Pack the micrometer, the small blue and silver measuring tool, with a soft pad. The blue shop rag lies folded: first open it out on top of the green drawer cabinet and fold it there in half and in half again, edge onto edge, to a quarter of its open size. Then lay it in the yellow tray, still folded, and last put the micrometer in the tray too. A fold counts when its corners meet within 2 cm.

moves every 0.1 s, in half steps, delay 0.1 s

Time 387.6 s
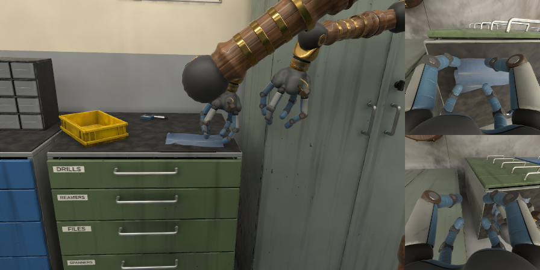C518 R566559491479595522428469562072t500454679i546500679m500546679r454500679e675472518 L515584518475597504438487423084t500551679i552500679m500448679r449500679e503518416

hold
hold
hold
L501496494
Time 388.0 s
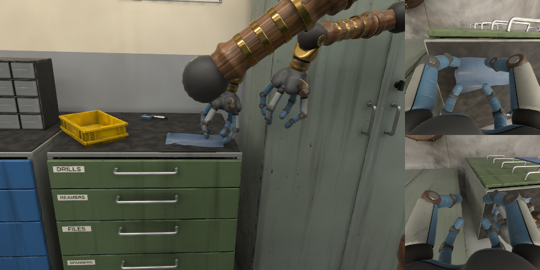C518 R566559491479595522428469562072t500454679i546500679m500546679r454500679e675472518 L515584519475597503438487422084t500551679i552500679m500448679r449500679e503518416

hold
hold
L501498498
hold
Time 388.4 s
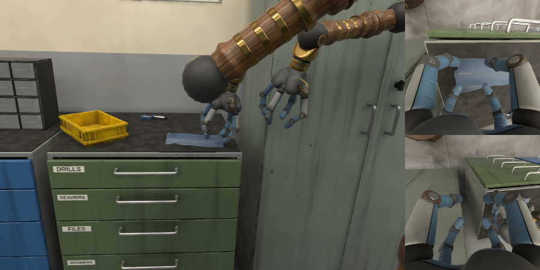C518 R566559491479595522428469562072t500454679i546500679m500546679r454500679e674472518 L515584518475597503438487423084t500551679i552500679m500448679r449500679e503518416

hold
L503498518503492499500
L503500537504486500500
L504504540502486501500
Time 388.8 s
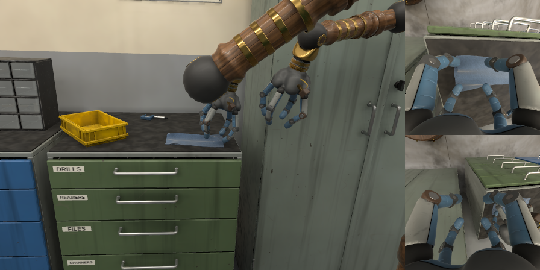C518 R566559491479595522428469562072t500454679i546500679m500546679r454500679e675472518 L515584522475597503443488419084t500551679i552500679m500448679r449500679e504519420

L501508533502488501500
L500510519
L502514504500498500500
L504514498497500501500
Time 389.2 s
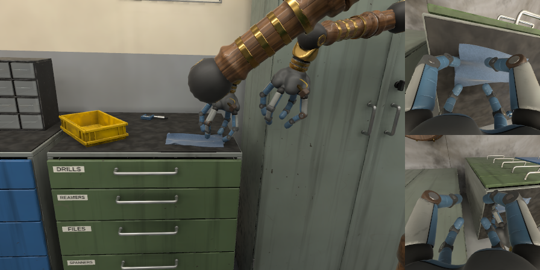C518 R566559491479595522428469562072t500454679i546500679m500546679r454500679e674472518 L514587527475597501447488416084t500551679i552500679m500448679r449500679e506520425

L501514498
L501508498
L501504498500500500500
L501504498
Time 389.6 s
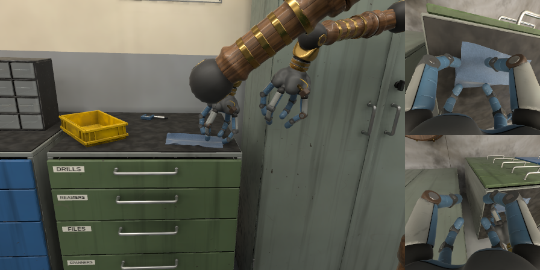C518 R566559491479595522428469562072t500454679i546500679m500546679r454500679e674472518 L514589527476597500447487416084t500551679i550501678m500448679r449500679e507520426

hold
L501502498t500503500i506498502m500498500r497500500
L500502500t500509500i513498502m500491500r491500500
L497502501499502502500t500514500i521498502m500486500r486500500
L496502502t500516500i530498501m500482500r483500500
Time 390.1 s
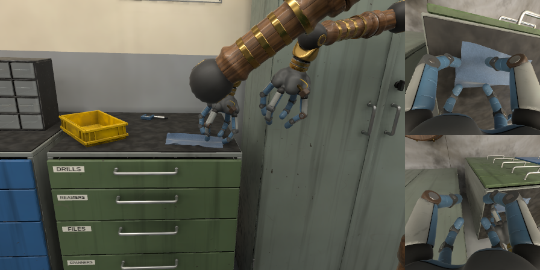C518 R566559491479595522428469562072t500454679i546500679m500546679r454500679e674472518 L514589528476597500447487416094t500557679i552501678m500444679r444500679e507520427

L498502503t500515500i535498500m500479500r484500500
L499504502502502501500i535498499m500482500
L499504502i531498499m500492500
L500506500501502503500i526498499m500501500
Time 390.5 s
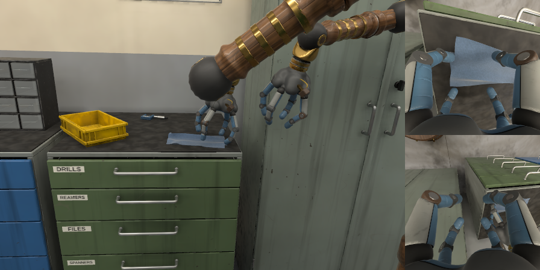C518 R566559491479595522428469562072t500454679i546500679m500546679r454500679e674472518 L513588529477597499446486417132t500574679i573500677m500422679r427500679e506519428

L500508500i521498499
L499508502502502504500i516498500
L499506502i513498501
L500506500501502505500i510498501
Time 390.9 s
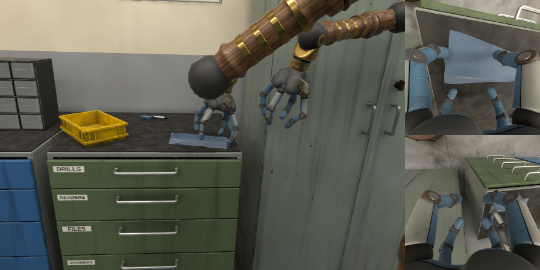C518 R566559491479595522428469562072t500454679i546500679m500546679r454500679e674472518 L512588530478597499445486418131t500574679i584500677m500424679r426500679e506518429

L500506500i507498501
L499506502i505499501
L499506502504502505500i502499502
L499506502i498499502
